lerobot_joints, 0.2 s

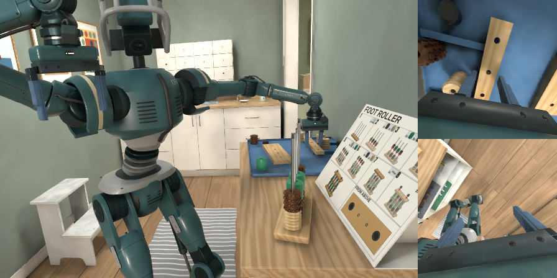R joints 17 119 19 123 -45 102 -141, 259 -326 345, 0 0 -100, 0 -100 0, 110. L joints 73 86 -88 64 -84 76 -76, 352 667 32, 0 0 -100, -81 -59 0, 47. Torso joints 407. Base. Camera 841 -560 408, -66 71 -25, 74 67 -7
{"right_j1.pos": 16.7, "right_j2.pos": 119.2, "right_j3.pos": 19.4, "right_j4.pos": 123.0, "right_j5.pos": -45.2, "right_j6.pos": 101.8, "right_j7.pos": -141.4, "right_grip.pos": 100, "left_j1.pos": 73.0, "left_j2.pos": 85.8, "left_j3.pos": -88.0, "left_j4.pos": 64.0, "left_j5.pos": -84.5, "left_j6.pos": 76.1, "left_j7.pos": -76.4, "left_grip.pos": 42, "t1.pos": 407.3, "forward.pos": 0.0, "left.pos": 0.0, "turn_left.pos": 0.0}

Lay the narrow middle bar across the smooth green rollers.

{"right_j1.pos": 16.7, "right_j2.pos": 119.2, "right_j3.pos": 19.3, "right_j4.pos": 123.0, "right_j5.pos": -45.2, "right_j6.pos": 101.8, "right_j7.pos": -141.4, "right_grip.pos": 100, "left_j1.pos": 72.9, "left_j2.pos": 85.8, "left_j3.pos": -88.1, "left_j4.pos": 64.0, "left_j5.pos": -84.4, "left_j6.pos": 75.9, "left_j7.pos": -76.4, "left_grip.pos": 42, "t1.pos": 407.3, "forward.pos": -0.2, "left.pos": -0.3, "turn_left.pos": 0.0}
